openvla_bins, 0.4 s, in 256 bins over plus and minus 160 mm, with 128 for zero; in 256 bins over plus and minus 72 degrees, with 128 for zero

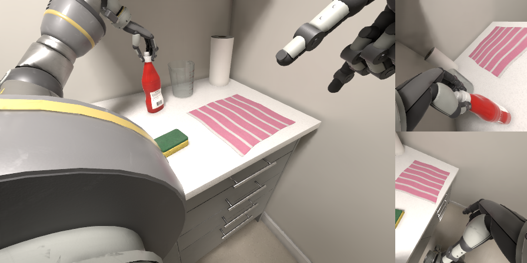R 112 -55 155, -47 63 62, 83 9 54, 61, tips 13 -11 103, 13 89 104, 5 37 63, -9 34 56, -18 33 50. L -175 -257 582, 0 76 65, -86 33 -40, 21, tips 13 -23 104, 18 -55 105, 3 -58 106, -10 -50 102, -23 -51 92. Camera 361, 0 -79 -61

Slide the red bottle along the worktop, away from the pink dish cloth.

80 106 152 120 118 202 192 128 128 128 128 128 128 128 128 128 128 128 128 128 128 128 128 128 128 128 128 128 19 128 128 128 128 128 128 128 128 128 128 128 128 128 128 128
